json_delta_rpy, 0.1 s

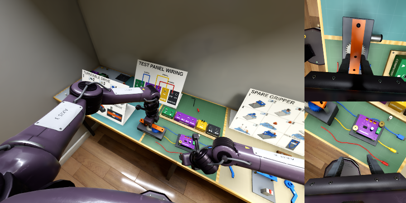R 372 -120 122, 35 12 -93, 32 -95 -1, 60. L 542 106 79, 0 0 -100, 96 -28 0, 25. Base. Camera 134 15 780, 65 14 -75, 20 -98 0

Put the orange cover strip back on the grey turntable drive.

{"left": {"position": {"x": -0.2, "y": 0.0, "z": -2.2}, "grip": 0.00}}
